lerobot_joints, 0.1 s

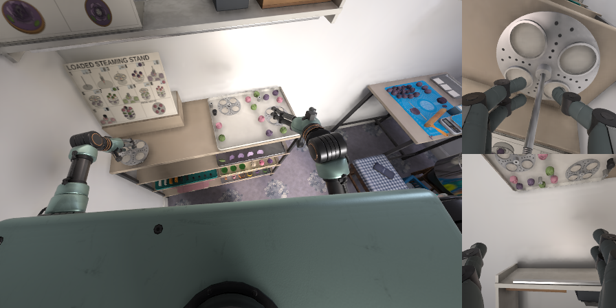R joints -18 19 140 3 -56 -73, 500 -269 1199, 91 0 -42, 0 100 0, 126, tips 0 -75 146, 12 74 147, -12 74 147. L joints 8 37 74 41 -62 -77, 531 507 949, 39 1 -92, -38 91 -15, 31, tips 0 25 146, 12 -23 147, -12 -23 146. Torso joints 918. Base. Camera 115 -3 1658, 43 -3 -90, -7 -100 0
{"right_j1.pos": -17.8, "right_j2.pos": 18.9, "right_j3.pos": 139.6, "right_j4.pos": 2.9, "right_j5.pos": -56.4, "right_j6.pos": -73.0, "right_grip.pos": 100, "right_thumb_x.pos": 0.0, "right_thumb_y.pos": -74.9, "right_thumb_z.pos": 145.6, "right_index_x.pos": 11.5, "right_index_y.pos": 73.6, "right_index_z.pos": 146.7, "right_middle_x.pos": -11.5, "right_middle_y.pos": 73.6, "right_middle_z.pos": 146.7, "left_j1.pos": 7.6, "left_j2.pos": 37.4, "left_j3.pos": 73.8, "left_j4.pos": 40.7, "left_j5.pos": -61.9, "left_j6.pos": -76.6, "left_grip.pos": 25, "left_thumb_x.pos": 0.0, "left_thumb_y.pos": 24.9, "left_thumb_z.pos": 145.6, "left_index_x.pos": 11.5, "left_index_y.pos": -23.3, "left_index_z.pos": 146.5, "left_middle_x.pos": -11.5, "left_middle_y.pos": -23.1, "left_middle_z.pos": 146.4, "t1.pos": 917.8, "forward.pos": 0.0, "left.pos": 0.0, "turn_left.pos": 0.0}

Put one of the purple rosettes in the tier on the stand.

{"right_j1.pos": -17.9, "right_j2.pos": 18.9, "right_j3.pos": 139.7, "right_j4.pos": 2.8, "right_j5.pos": -56.4, "right_j6.pos": -72.9, "right_grip.pos": 100, "right_thumb_x.pos": 0.0, "right_thumb_y.pos": -74.9, "right_thumb_z.pos": 145.6, "right_index_x.pos": 11.5, "right_index_y.pos": 73.6, "right_index_z.pos": 146.8, "right_middle_x.pos": -11.5, "right_middle_y.pos": 73.6, "right_middle_z.pos": 146.8, "left_j1.pos": 4.3, "left_j2.pos": 40.9, "left_j3.pos": 80.9, "left_j4.pos": 42.5, "left_j5.pos": -64.4, "left_j6.pos": -72.2, "left_grip.pos": 45, "left_thumb_x.pos": 0.0, "left_thumb_y.pos": 37.8, "left_thumb_z.pos": 145.5, "left_index_x.pos": 11.5, "left_index_y.pos": -36.8, "left_index_z.pos": 146.4, "left_middle_x.pos": -11.5, "left_middle_y.pos": -36.7, "left_middle_z.pos": 146.3, "t1.pos": 917.8, "forward.pos": 0.1, "left.pos": -0.2, "turn_left.pos": 0.0}
